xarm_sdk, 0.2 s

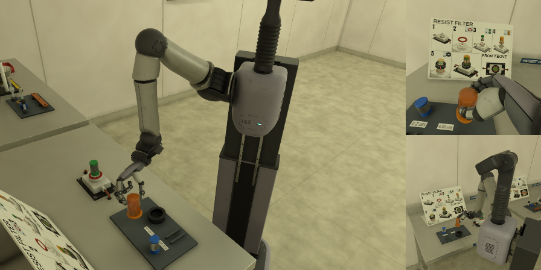R 448 -293 107, 53 45 -72, 65 -76 0, 33, tips 13 15 104, 20 61 105, 5 61 105, -8 36 47. Base. Camera 1086 56 776, -83 -20 -52, -27 96 7
arm.set_servo_cartesian([447.5, -293.5, 107.5, 179.9, -43.9, 40.4])
arm.set_gripper_position(352)
arm.move_thumb(12.6, 15.1, 104.2)
arm.move_index(20.4, 61.1, 105.4)
arm.move_middle(4.8, 61.2, 105.4)
arm.move_ring(-8.3, 35.8, 47.2)
base.move(0.0, 0.0, 0.0)

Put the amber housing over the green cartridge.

arm.set_servo_cartesian([447.9, -293.5, 118.7, 179.9, -43.9, 40.5])
arm.set_gripper_position(195)
arm.move_thumb(13.7, 26.7, 102.4)
arm.move_index(19.0, 54.8, 104.3)
arm.move_middle(5.5, 55.0, 103.3)
arm.move_ring(-8.3, 35.8, 47.1)
base.move(0.1, 0.0, 0.0)
